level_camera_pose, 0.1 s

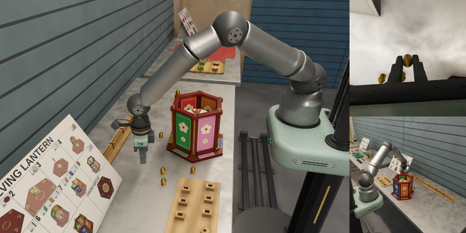R -119 634 757, 0 100 0, -5 0 100, 18. Base. Camera 1514, 0 52 86, 100 0 0
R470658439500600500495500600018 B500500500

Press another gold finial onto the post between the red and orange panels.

R470658439500600500495500600000
